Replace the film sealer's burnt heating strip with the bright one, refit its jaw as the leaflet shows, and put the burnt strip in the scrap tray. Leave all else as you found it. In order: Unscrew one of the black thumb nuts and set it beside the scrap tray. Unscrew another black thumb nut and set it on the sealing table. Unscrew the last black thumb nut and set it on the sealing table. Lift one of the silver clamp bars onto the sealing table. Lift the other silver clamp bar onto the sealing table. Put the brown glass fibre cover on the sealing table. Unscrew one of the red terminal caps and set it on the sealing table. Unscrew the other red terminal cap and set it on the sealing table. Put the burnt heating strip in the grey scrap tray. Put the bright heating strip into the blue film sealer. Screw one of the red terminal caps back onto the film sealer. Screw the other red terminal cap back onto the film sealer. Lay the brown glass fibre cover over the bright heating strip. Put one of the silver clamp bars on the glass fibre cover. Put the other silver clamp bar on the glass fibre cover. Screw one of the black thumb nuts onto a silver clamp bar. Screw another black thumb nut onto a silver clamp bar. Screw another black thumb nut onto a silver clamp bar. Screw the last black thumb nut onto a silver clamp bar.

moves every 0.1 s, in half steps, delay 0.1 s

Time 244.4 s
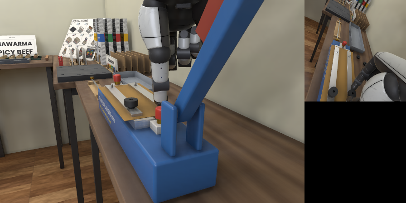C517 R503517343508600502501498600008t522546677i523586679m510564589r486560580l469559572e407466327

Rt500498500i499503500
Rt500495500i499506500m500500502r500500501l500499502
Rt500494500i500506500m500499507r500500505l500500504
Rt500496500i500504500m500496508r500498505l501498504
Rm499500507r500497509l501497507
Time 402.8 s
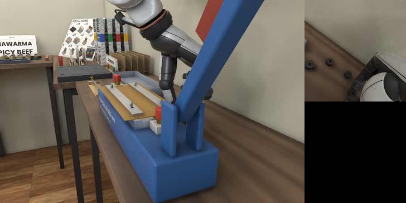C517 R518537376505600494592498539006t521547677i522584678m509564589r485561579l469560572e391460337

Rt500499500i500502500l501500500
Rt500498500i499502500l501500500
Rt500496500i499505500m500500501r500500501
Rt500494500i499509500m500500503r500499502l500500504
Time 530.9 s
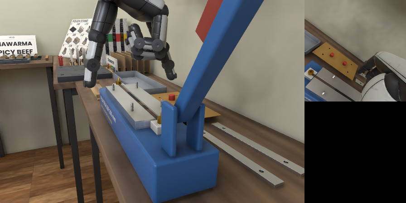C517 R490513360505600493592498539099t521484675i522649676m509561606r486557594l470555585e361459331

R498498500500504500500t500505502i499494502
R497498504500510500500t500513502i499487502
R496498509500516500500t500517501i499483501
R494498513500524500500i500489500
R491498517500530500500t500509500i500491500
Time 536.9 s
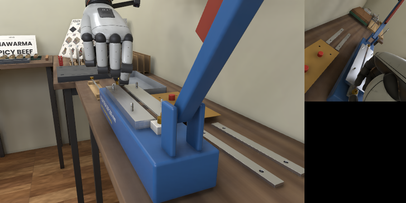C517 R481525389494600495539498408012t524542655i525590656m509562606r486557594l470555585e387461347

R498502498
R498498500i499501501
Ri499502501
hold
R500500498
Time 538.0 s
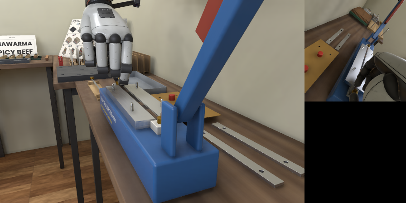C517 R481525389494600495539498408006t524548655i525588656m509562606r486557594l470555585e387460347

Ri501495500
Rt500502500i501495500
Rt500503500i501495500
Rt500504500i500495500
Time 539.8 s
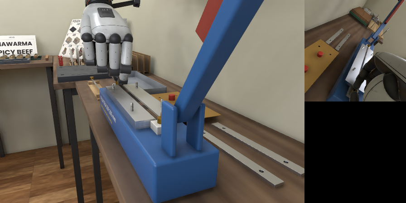C517 R481525389493600495539498408000t524551655i526579657m509562593r486559583l469558574e387460347

Ri501494497m500501498r499501498l500501498
R498494500t500503499i501496498
R496492499l501500500
R496492499t500504498i501495497
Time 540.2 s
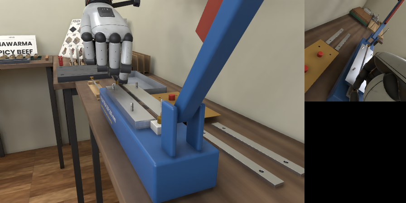C517 R481524389493600495539498408000t524551655i526580657m509564590r485560580l469559573e387461347

R498492500m500500501
R498492498
R498494498t500504498i501494497m500500499
Ri501495497r500501499l500500499
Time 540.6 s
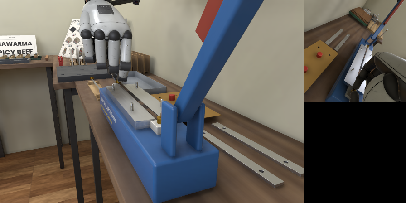C517 R481523389493600495539498408000t524551655i526580657m509564591r485560580l469559573e387460346

R498496500t500503499i500496498m499500500l501500500
Rm500499502r500500501l501499501
Ri501496498
Rt500504498i501495497
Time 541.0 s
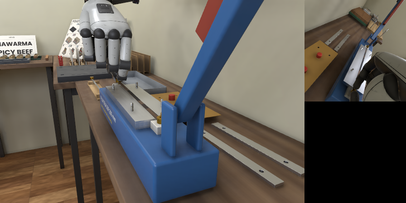C517 R481522389493600495539498408000t524552655i526580657m509564590r486561580l469559573e387460346

Ri501494497m500501499r500500499l500501499
R500500498t500505497i501493496m500501498r500501498
R501498496t501506497i502492496
Ri502493496
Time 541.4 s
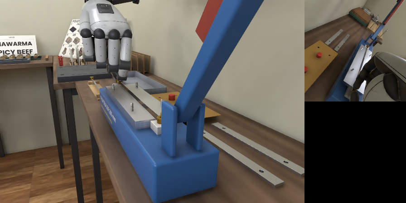C517 R481522389493600495539498408000t524551655i526579657m509564590r486561580l469559573e387460346

R500496498502500500500t500503499i501495498
R500496498i500496498m500500501
R500494498502500500500m500500502r500499501l501499501
Rm500499502r500499502l501499502
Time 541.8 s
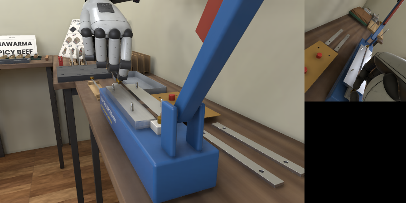C517 R481522389493600496539499408000t524551655i526579657m509564590r486561580l469559573e387460346

hold
R498498498
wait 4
R500496498502500500500
R502494498
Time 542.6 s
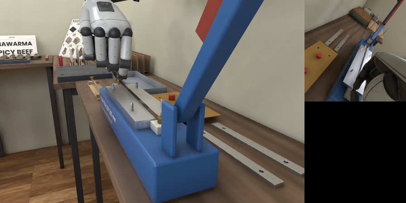C517 R481521389493600496539499408000t524551655i526579657m509563592r486560582l469558574e387460346

R502492498502500500500
R500492498504500501500
R498490498
R499490496502500500500
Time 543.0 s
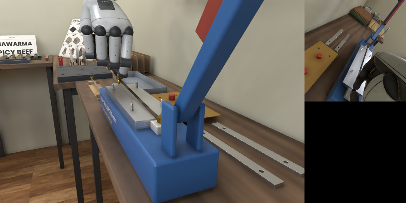C517 R481520389492600498539501408000t524551655i526579657m509563592r486560582l469558574e386460346

R499492496502500502500
R501494496504500503500
R500494498
R499494496502500500500
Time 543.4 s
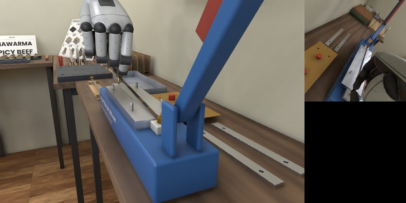C517 R482519388491600500539504408000t524551655i526579657m509563592r486560582l469558574e386460345

R499492496502500500500
R500492498504500501500
R500494498
hold
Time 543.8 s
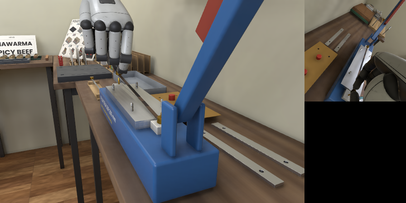C517 R482517388491600502539506408000t524551655i526579657m509563592r486560582l469558574e386460345

hold
hold
R498498498500498500500
R494498497
R491498494500496500500
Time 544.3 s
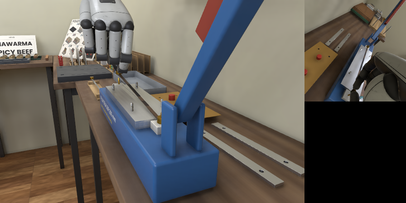C517 R482517388490600502540506408000t524551655i526579657m509563592r486560582l469558574e386460344

R489500494500496500500
R489498494500496500500
R491498494500494500500
R489498494500494500500
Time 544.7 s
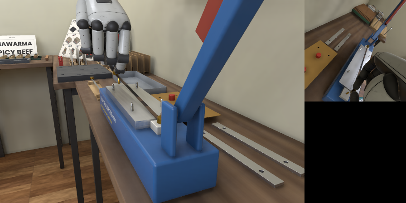C517 R480517387490600502542506409000t524551655i526579657m509563592r486560582l469558574e384459343

R489498494500496500500
R489496494500496500500
R489498494500494500500
R489500496
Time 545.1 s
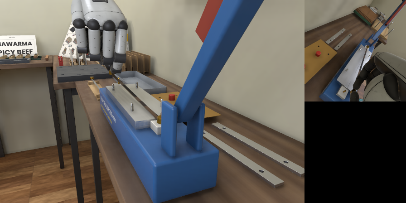C517 R477517386490600501546506411000t524551655i526579657m509563592r486560582l469558574e381459341

R489500496500496500500
R489500494500494500500m500500501
R489498492500494500500
R493498493500496500500
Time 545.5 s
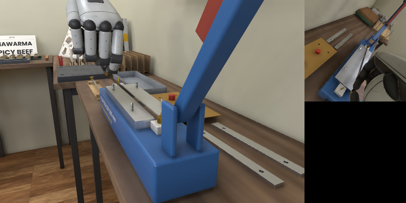C517 R475517385490600501549506413000t524551655i526579657m509563592r486560582l469558574e378458338

R495500495
R496500497
R498502500
R498502500498498500500
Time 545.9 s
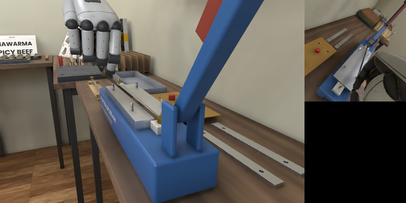C517 R474517385490600501551506414000t524551655i526579657m509563592r486560582l469558574e377458337

R498502500
hold
hold
hold
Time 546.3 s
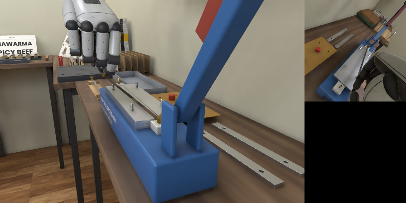C517 R474518385490600500552505414000t524551655i526579657m509563592r486560582l469558574e377458337

R500500498
R500500498500500498500
hold
R500500498498500498500
R500502500
R498504500
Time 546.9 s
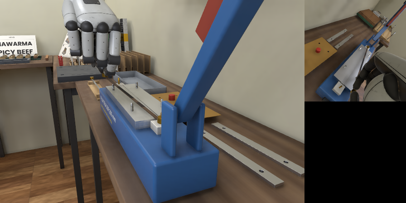C517 R474518385492600500552504414000t524551655i526579657m509563592r486560582l469558574e377458337

hold
hold
Rt501503499
Rt500501499i500498499
Rt500499500i500501500
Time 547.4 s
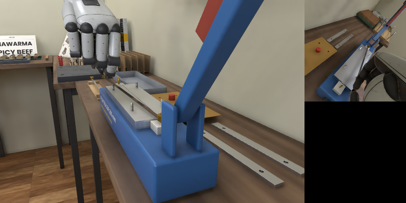C517 R474519385492600499552503414000t524551655i526579657m509563592r486560582l469558574e376458337

hold
Rt500498500i500502500
Rt500497500i500503500
Rt500493500i499508500m500500503r500499503l500499502
